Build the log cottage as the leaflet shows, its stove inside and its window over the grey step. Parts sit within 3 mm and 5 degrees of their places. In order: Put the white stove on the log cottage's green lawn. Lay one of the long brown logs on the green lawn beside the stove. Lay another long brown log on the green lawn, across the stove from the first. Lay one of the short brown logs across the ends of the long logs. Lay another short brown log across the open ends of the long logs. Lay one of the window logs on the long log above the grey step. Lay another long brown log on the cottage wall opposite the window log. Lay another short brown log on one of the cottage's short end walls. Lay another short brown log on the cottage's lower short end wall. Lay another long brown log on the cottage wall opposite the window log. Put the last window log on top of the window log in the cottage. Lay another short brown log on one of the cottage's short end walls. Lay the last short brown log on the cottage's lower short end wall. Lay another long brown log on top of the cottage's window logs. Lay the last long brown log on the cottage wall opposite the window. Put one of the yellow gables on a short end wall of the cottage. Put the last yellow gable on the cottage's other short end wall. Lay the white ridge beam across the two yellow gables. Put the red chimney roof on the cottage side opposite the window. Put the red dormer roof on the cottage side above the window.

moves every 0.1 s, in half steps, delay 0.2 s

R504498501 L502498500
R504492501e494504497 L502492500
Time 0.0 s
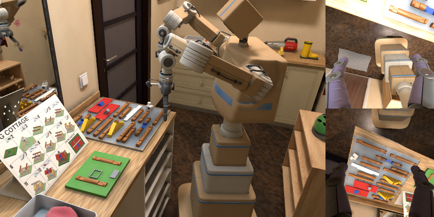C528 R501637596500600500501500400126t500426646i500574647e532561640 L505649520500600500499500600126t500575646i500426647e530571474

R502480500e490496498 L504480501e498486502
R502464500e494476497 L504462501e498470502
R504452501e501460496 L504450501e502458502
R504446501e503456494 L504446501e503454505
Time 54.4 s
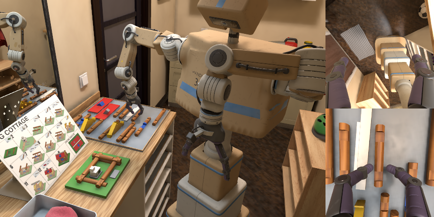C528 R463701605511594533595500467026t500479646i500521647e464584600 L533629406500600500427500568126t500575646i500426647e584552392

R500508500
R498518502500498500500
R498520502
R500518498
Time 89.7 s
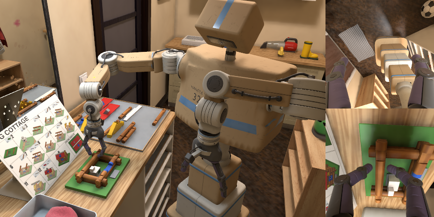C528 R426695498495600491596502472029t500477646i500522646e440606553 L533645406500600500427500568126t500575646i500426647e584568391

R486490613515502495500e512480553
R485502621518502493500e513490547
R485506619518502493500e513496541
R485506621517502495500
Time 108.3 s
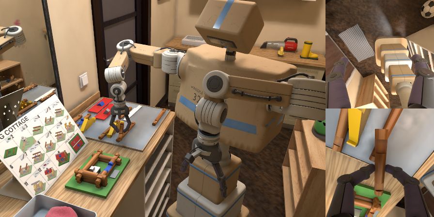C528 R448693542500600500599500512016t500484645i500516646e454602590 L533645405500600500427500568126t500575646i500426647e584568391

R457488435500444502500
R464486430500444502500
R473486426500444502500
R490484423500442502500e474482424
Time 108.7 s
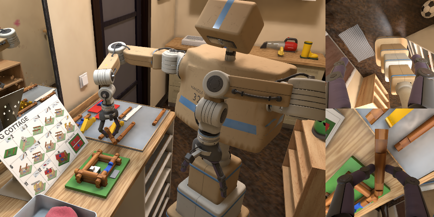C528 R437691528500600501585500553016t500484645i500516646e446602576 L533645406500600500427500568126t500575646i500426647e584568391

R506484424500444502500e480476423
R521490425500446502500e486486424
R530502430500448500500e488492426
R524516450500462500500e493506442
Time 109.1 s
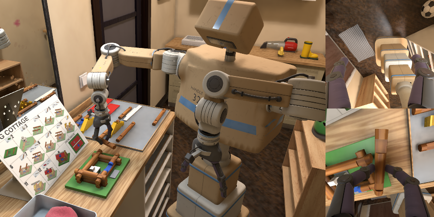C528 R434688512499600500555500583016t500484645i500516646e441598560 L533645405500600500427500568126t500575646i500426647e584568391

R513522472500482500500
R508516489498492500500
hold
hold
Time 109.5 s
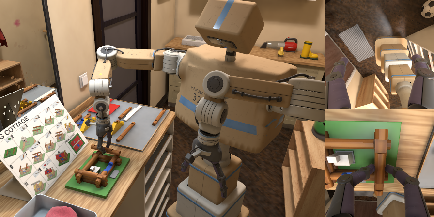C528 R438692500499600501530499595016t500484645i500516646e439599548 L533645405500600500427500568126t500575646i500426647e584568391

hold
R504502501504500501500
R504506499506500499500
R502510498
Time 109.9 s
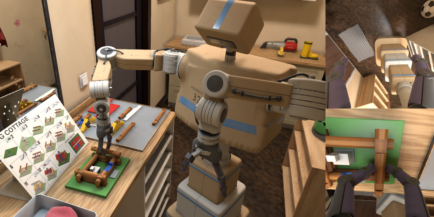C528 R438693500499600500528500596016t500484645i500516646e439599548 L533645406500600500427500568126t500575646i500426647e584568391

R502512500
R504512501
R504510501
hold
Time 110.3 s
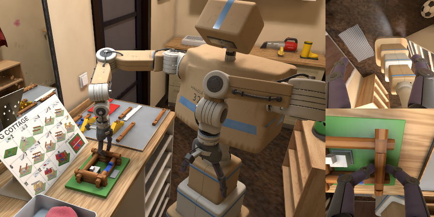C528 R438695500500600503528497596016t500484645i500516646e439601545 L533645405500600500427500568126t500575646i500426647e584568391

hold
hold
R502498500t500510496i500484494
Rt500503499i500495498
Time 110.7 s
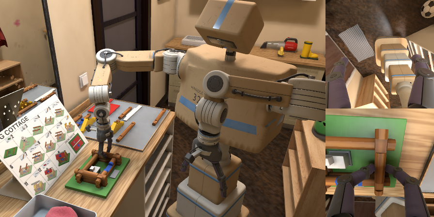C528 R439697500500600503528498596016t500484645i500516646e439602545 L533645406500600500427500568126t500575646i500426647e584568391

Rt500499500i500501500
Rt500497500i500503500
Rt500495500i500504500
hold
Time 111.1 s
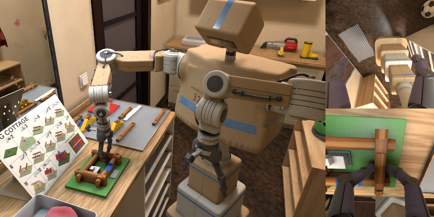C528 R438697500500600502528498596018t500483646i500518646e439602545 L533645406500600500427500568126t500575646i500426647e584568391

hold
hold
Rt500499500i500501500
R504490501
R504484501
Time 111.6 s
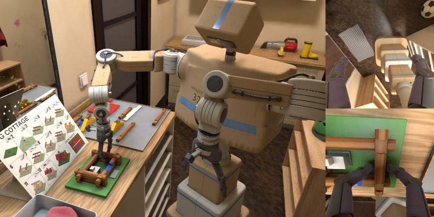C528 R438697500500600503528498596027t500478646i500521647e439602545 L533645406500600500427500568126t500575646i500426647e584568391

R502474500
R501464506
R495456536500510500500
R490456571500522500500e505470568 Le498500502
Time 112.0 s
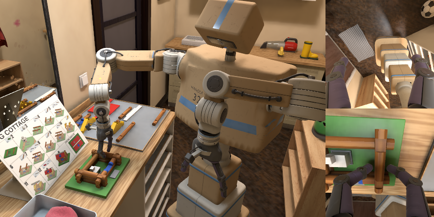C528 R438694500500600502529498596028t500477646i500522647e439600546 L533645406500600500427500568126t500575646i500426647e584568391

R486472597500532500500e513478590
R483486611500538502500
R483494619500540502500
R486498615502538500500
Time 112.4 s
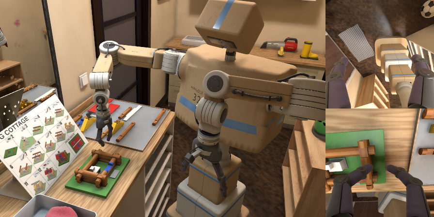C528 R436687513500600502542498591028t500477646i500522647e441595560 L533645406500600500427500568126t500575646i500426647e584568392

R497500613502538500500
R507500613500540500500
R525502613500540500500
R542502612502540500500e578518584
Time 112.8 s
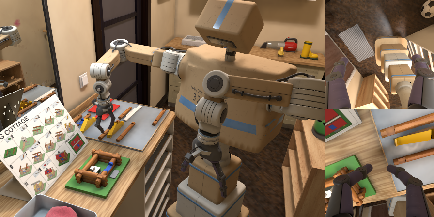C528 R433687539500600501567499574028t500477646i500522647e450600584 L533645406500600500427500568126t500575646i500426647e584568391

R557502605502540500500e585500577
R569502597500540500500e591476568 Le496502501
R579500586500538500500e593454556
R588500582502538500500e595440547
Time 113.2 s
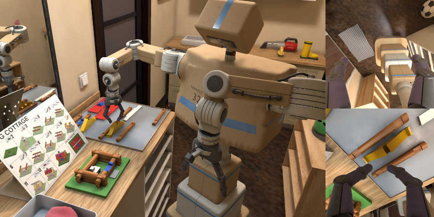C528 R440688563500600501586499550028t500477646i500522647e468603604 L533645406500600500427500568126t500575646i500426647e584568391

R594500575502540500500e601450538
R595500567500540500500
R599502566498540500500
R602506562498538500500e622474511
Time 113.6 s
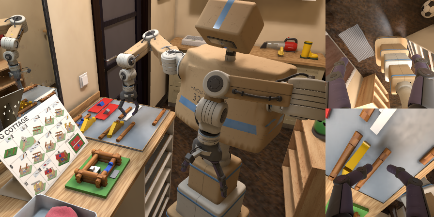C528 R459688581500600501597500523028t500477646i500522647e490592615 L533645406500600500427500568126t500575646i500426647e584568391

R604512561498540500500e597446494
R599516558498538500500e537410477
R593526558500536500500e504422478
R585536557500534500500e500466488
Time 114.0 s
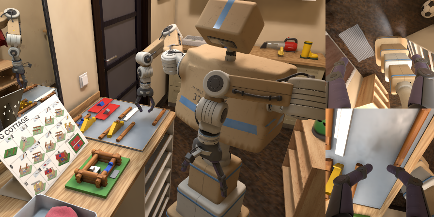C528 R480691595500600500600500492028t500477646i500522647e515584617 L533645406500600500427500568126t500575646i500426647e584568392

R562540540500524502500e496502499
R533534519500510502500e489516506
R513518507500504500500e489512506
hold
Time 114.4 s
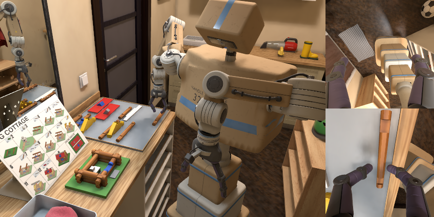C528 R497698606500600500595500469028t500477646i500522647e515575614 L533645406500600500427500568126t500575646i500426647e583568392

hold
hold
R502508500
R500518500e485518505
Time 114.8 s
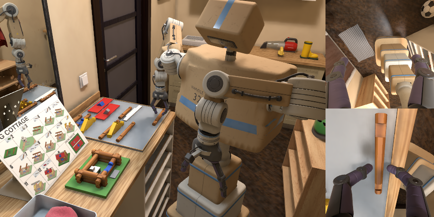C528 R499701607500600500595500467028t500477646i500522647e514577615 L533645406500600500427500568126t500575646i500426647e583568392

R500520500e485520505
R500518500e491518506
R502514500
R502508500
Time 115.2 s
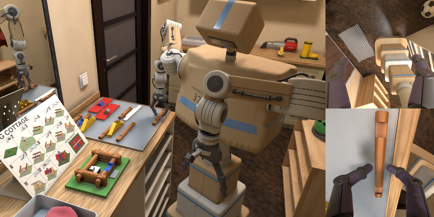C528 R498704607500600500595500468028t500477646i500522647e512580616 L533645406500600500427500568126t500575646i500426647e583568392

hold
hold
R502498500
hold
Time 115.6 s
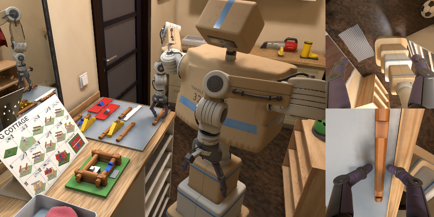C528 R498707607500600500595500468028t500477646i500522647e511583617 L533645406500600500427500568126t500575646i500426647e583568391

Rt500504500i500495500
hold
Rt500504500i500495500
Rt500504500i500495500
Rt500504500i500495500
Rt500502499i500496498
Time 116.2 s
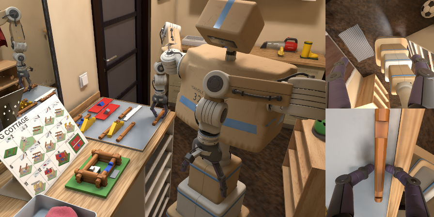C528 R498707608500600500595500468021t500481646i500518647e511583617 L533645406500600500427500568126t500575646i500426647e583568391

Rt500507497i500488495
Rt500512495i500481491
Rt500513494i500480491
Rt500513495
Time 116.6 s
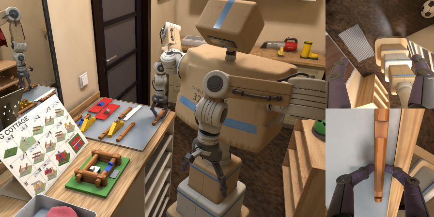C528 R498707608500600500595500468017t500482646i500516646e511583617 L533645406500600500427500568126t500575646i500426647e583568391

Rt500513495
hold
hold
R502490500
R502480500e489480494
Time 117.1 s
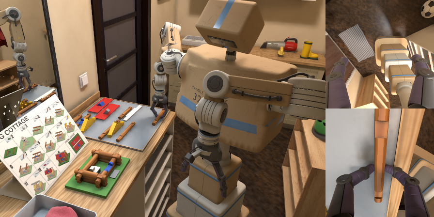C528 R498707607500600500595500468016t500483645i500516646e511583617 L533645406500600500427500568126t500575646i500426647e583568391

R504470499e478464490
R502462498e474458485
R502474500e484472489
Re494492497
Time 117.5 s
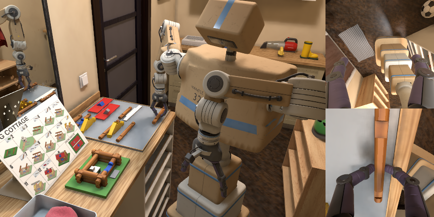C528 R498703607500600500595500468016t500483645i500516646e509578615 L533645406500600500427500568126t500575646i500426647e583568392

hold
hold
hold
R502496498
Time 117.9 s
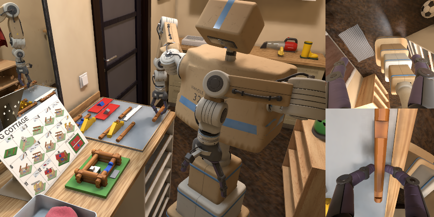C528 R498700608500600500595500468016t500483645i500516646e507575614 L533645406500600500427500568126t500575646i500426647e583568392

R497490493
R485478481e477482492
R463470460e443474481
R438470431500498500500e419478476
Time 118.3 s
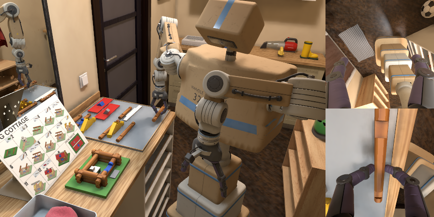C528 R498700607500600500595500468016t500483645i500516646e507574614 L533645406500600500427500568126t500575646i500426647e583568392

R423476414
R418480409
R418486409
R414488404
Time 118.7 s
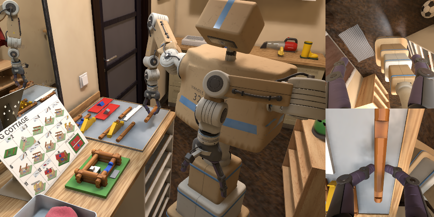C528 R485694593500600500595500468016t500483645i500516646e491570609 L533645406500600500427500568126t500575646i500426647e583568392

R414488404500498500500
R414490404e431556479
R413490402
R414490404500500502500
